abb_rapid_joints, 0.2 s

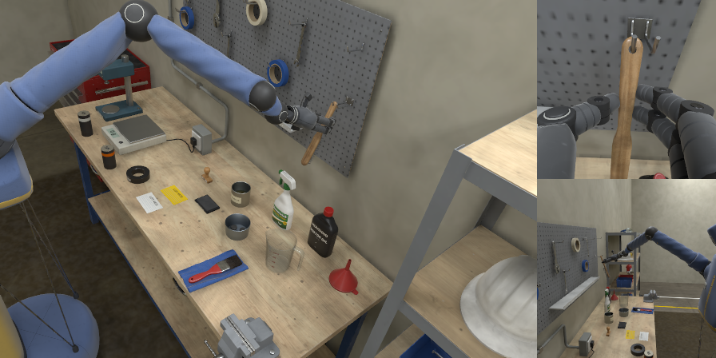R joints 125 5 126 78 51 -26 -84, 1074 -657 565, 93 0 -37, 0 -100 -1, 14, tips 0 -19 176, 15 19 178, -15 17 178. Torso joints 876. Camera 32 -1517 1298, 54 58 -61, 78 -62 10
MoveAbsJ [124.7,4.6,126.2,77.8,51.0,-26.3,-83.8], vmax, fine, tool0;
g_MoveTo 14.5;
Set_thumb [0.0,-18.9,176.0];
Set_index [15.2,18.9,177.9];
Set_middle [-15.2,17.3,178.0];
Set_torso [875.8];

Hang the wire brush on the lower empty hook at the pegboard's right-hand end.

MoveAbsJ [121.7,4.4,126.6,79.1,49.6,-39.0,-84.3], vmax, fine, tool0;
g_MoveTo 0.0;
Set_thumb [0.0,1.7,167.0];
Set_index [15.2,1.3,171.4];
Set_middle [-15.2,1.0,171.2];
